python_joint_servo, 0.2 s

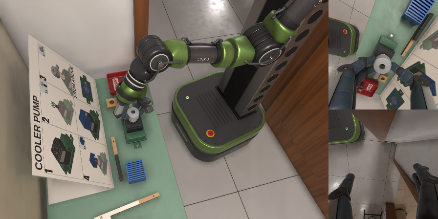R joints 17 16 60 -12 -114 -18, 453 -357 714, 0 0 -100, 100 0 0, 126, tips 0 -75 146, 12 74 147, -12 74 147. L joints -8 16 89 -13 -68 -161, 630 162 892, 0 0 -100, 98 18 0, 29, tips 0 23 144, 12 -24 147, -12 -22 146. Torso joints 666. Camera 780 554 1624, -29 -42 -86, -89 45 8
right.servo_j([0.298, 0.277, 1.048, -0.209, -1.992, -0.319])
right.gripper.move(0.126)
right.move_thumb(0.000, -0.075, 0.146)
right.move_index(0.012, 0.074, 0.147)
right.move_middle(-0.012, 0.074, 0.147)
left.servo_j([-0.148, 0.286, 1.560, -0.222, -1.178, -2.803])
left.gripper.move(0.029)
left.move_thumb(0.000, 0.023, 0.144)
left.move_index(0.012, -0.024, 0.147)
left.move_middle(-0.012, -0.022, 0.146)
torso.move(0.666)

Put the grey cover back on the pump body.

left.servo_j([-0.143, 0.302, 1.529, -0.200, -1.180, -2.831])
left.gripper.move(0.014)
left.move_thumb(0.000, 0.000, 0.135)
left.move_index(0.012, -0.002, 0.139)
left.move_middle(-0.012, -0.002, 0.138)
